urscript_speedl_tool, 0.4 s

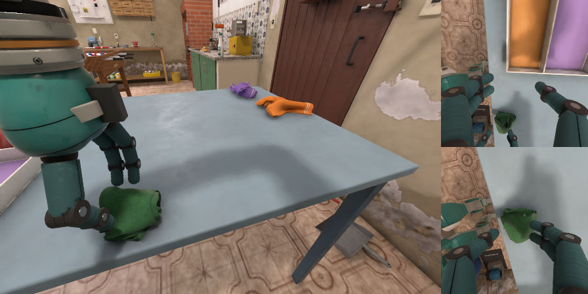R -135 164 132, 0 100 0, -16 0 99, 51, tips 0 -35 146, 12 33 147, -12 33 147. L -345 117 107, 0 100 0, -29 0 96, 69, tips 0 44 145, 12 -43 147, -12 -43 147. Base. Head -17 34. Camera 235, 0 57 82, 100 0 0

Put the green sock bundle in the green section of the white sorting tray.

speedl(in_tool([-0.016, 0.004, -0.053, 0.00, 0.00, 0.00]), a=5) # right
rq_move(150) # right
set_thumb([0.000, 0.000, 0.000]) # right
set_index([0.000, 0.000, 0.000]) # right
set_middle([0.000, 0.000, 0.000]) # right
speedl(in_tool([0.000, 0.000, 0.000, 0.00, 0.00, 0.00]), a=5) # left
rq_move(114) # left
set_thumb([0.000, 0.000, 0.000]) # left
set_index([0.000, 0.000, 0.000]) # left
set_middle([0.000, 0.000, 0.000]) # left
set_base([0.000, 0.000, 0.000])
set_head([0.00, 0.00])
